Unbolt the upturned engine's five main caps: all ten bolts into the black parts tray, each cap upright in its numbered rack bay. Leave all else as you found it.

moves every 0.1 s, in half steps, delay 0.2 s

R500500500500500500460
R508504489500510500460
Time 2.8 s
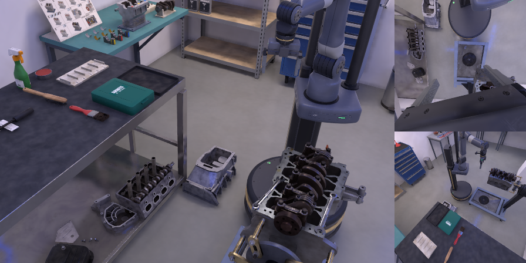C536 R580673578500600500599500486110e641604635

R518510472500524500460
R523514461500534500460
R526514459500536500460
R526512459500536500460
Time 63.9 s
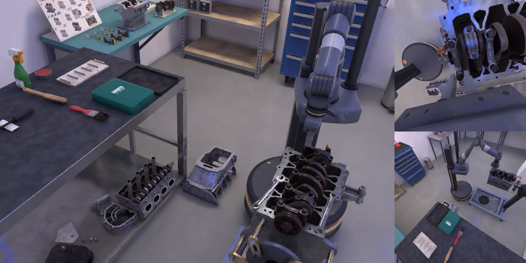C536 R603713521500600500440500420021e631621594

R500498502500564500500
R500498502500524500500
hold
R502498502500500500479
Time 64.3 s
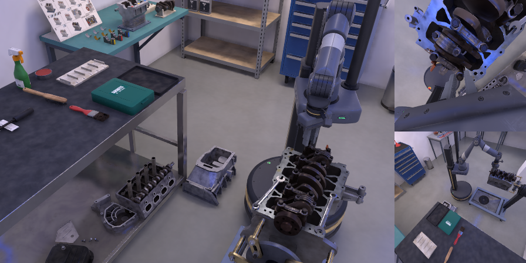C536 R602713521500600500410500456021e631621594

hold
hold
R500500502
hold
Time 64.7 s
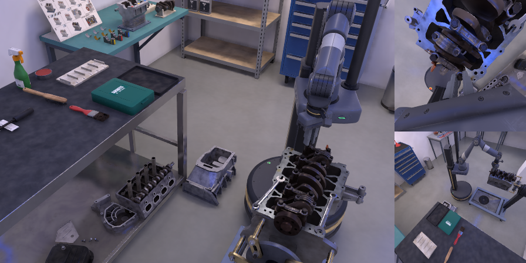C536 R603713521500600500410500457013e631621594

hold
R500500502500454500500
R498498502500410500500
R498498502500394500500
R500498502500392500500
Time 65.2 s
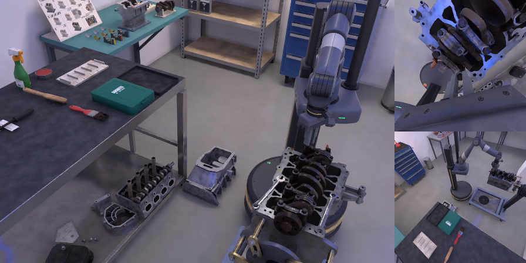C536 R603713521500600500429501430013e631621594

R498498502500390500500
R498498502498392500500
R498498502498392500500
R498498502500392500500
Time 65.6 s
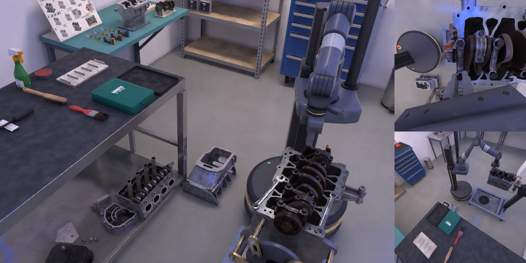C536 R603713521500600500512500401013e631621594

R498498502500394500500
R498496502500394500500
R498496502500394500500
R498496502498392500500
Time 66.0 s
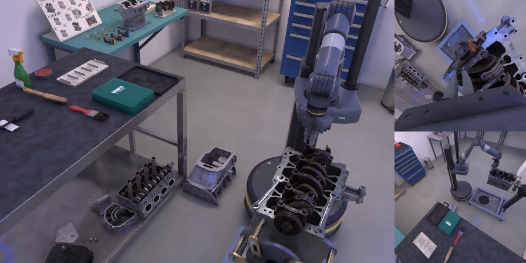C536 R603713521500600501579500439013e631621594

R498496502498392500500
R498496502500392500500
R498496502500392500500
R498496502498392500500
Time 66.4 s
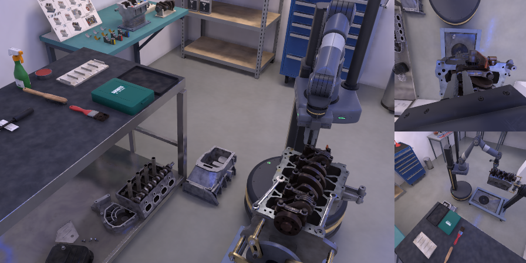C536 R603713521500600501600500505013e631621594

R498496502498394500500
R498496502500392500500
R498494502500392500500
R498494502498392500500
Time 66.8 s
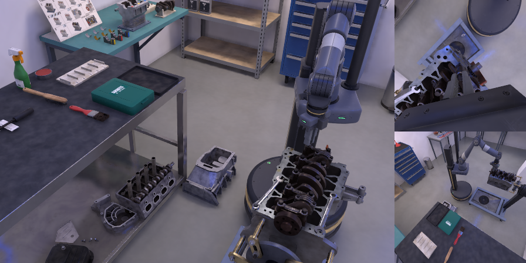C536 R603713521500600501566499575013e631621594

R498494502498392500500
R498494500500392500500
R498494502500394500500
R498494502498392500500
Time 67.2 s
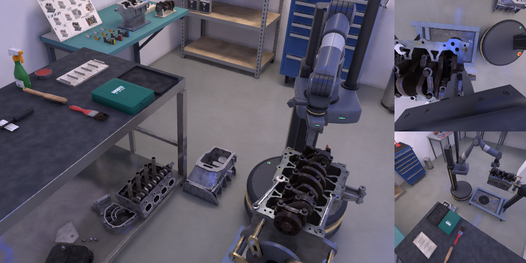C536 R603713521500600501481499598013e631621594

R498494502498392500500
R498492502498400500500
R498492502498436500500
R498494502500476500500
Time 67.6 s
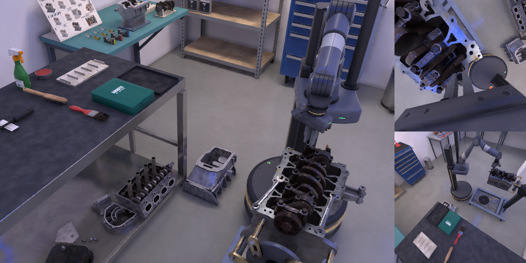C536 R603713521500600500423500564013e631621594

hold
hold
R498498502498502500514
R498500500498502500508
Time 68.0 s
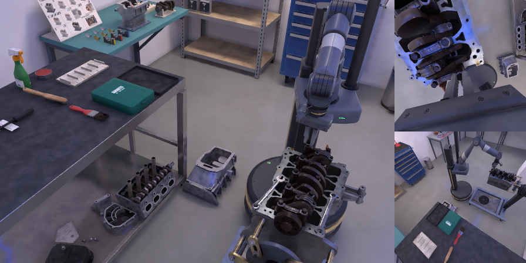C536 R603713521501600501417500555013e631621594

R498502500
R502502502500508500500
R502500502500546500500
R502498502502586500500
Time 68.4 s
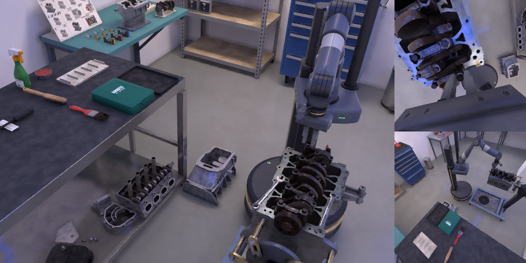C536 R602713521501600500418501557021e630621594

R500498502502604500500
R500500502500606500500
R500500502500606500500
R499498504500608500500
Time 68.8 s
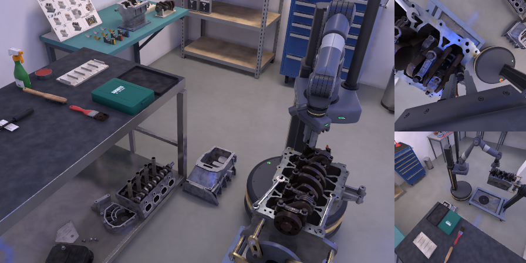C536 R602713521501600500475500597021e631621594

R499498504500608500500
R500498502500608500500
R500498502502608500500
R500498502502606500500
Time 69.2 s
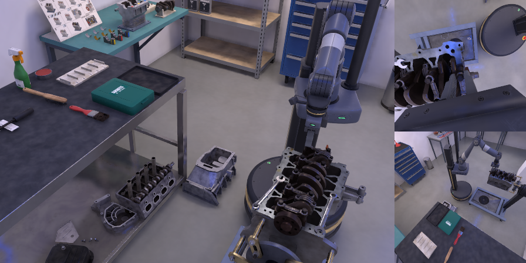C536 R602713521500600500561500579021e631621594

R500498502500606500500
R500500502500608500500
R500500502500608500500
R500498502500608500500
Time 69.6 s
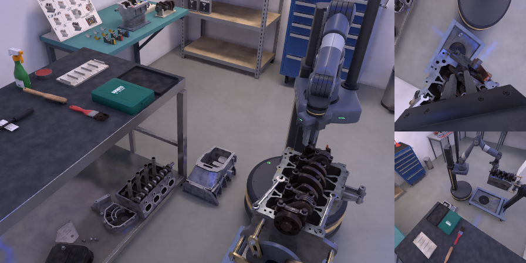C536 R602713521500600500598500521021e631621594

R500498502500608500500
R500498502500608500500
R502498502500608500500
R502498502500608500500
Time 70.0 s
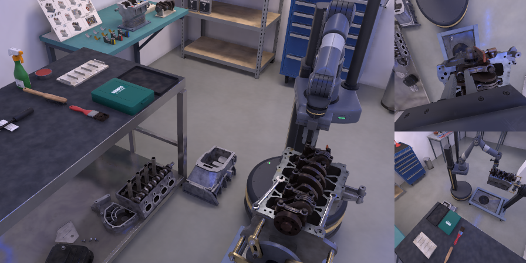C536 R602713521500600500583500444021e631621594

R500498502500606500500
R500498502500608500500
R500498502500610500500
R500498500500608500500
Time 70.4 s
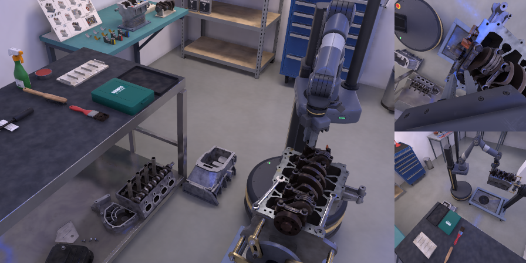C536 R602713521500600500517500402021e631621594

R500500500500608500500
R500500502500608500500
R502500502500608500500
R500498502500602500500
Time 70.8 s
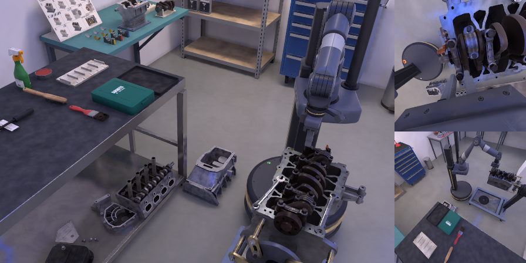C536 R602713521500600500441500419021e631621594

R500498502500562500500
R500498502500522500500
hold
R500500502500500500479
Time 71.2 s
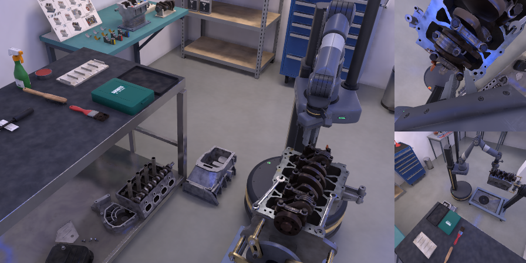C536 R602713521501600500410501456021e631621594

hold
R500498502
hold
hold
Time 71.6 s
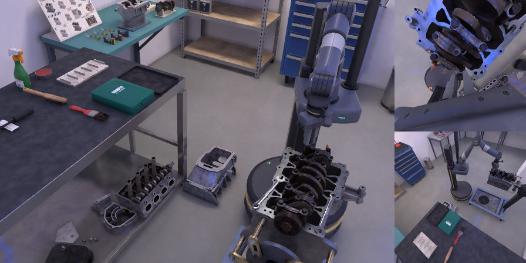C536 R603713521501600500410501456014e631621594

hold
R500502502500456500500
R500502502500410500500
R500502502500392500500
R500502502498392500500
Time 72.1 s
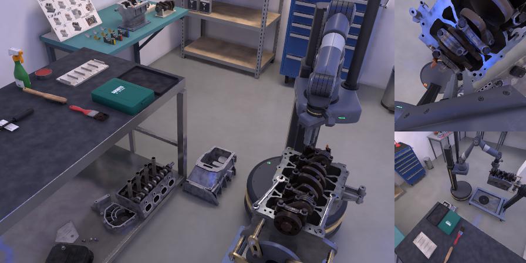C536 R603713521500600500428501430014e631621594

R500500502498392500500
R500500502500390500500
R500500500500392500500
R500498500500392500500
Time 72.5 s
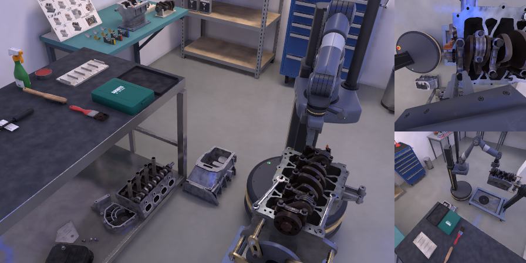C536 R603713521500600500501500400013e631621594

R500498500500394500500
R500498500500394500500
R500498500498392500500
R500498502498392500500
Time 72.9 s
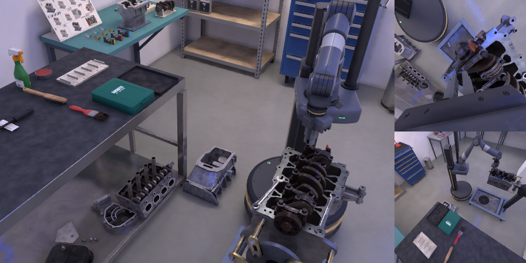C536 R603713521500600500579500439013e631621594

R500496502500390500500
R500496502500394500500
R500496502500394500500
R500496502500392500500
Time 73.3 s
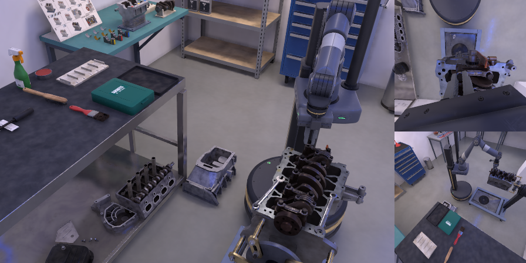C536 R603713521500600500600500505013e631621594

R500496502498392500500
R500496502498392500500
R500496502500390500500
R500496502500394500500
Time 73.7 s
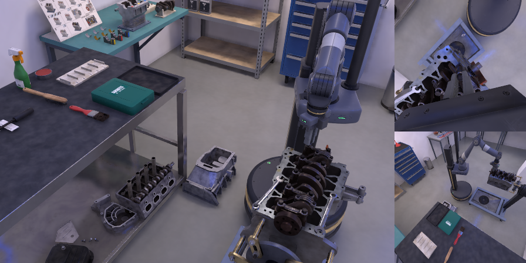C536 R603712521500600500558500582013e631621594

R500496502500392500500
R500494502500392500500
R500494502500392500500
R500494502500392500500
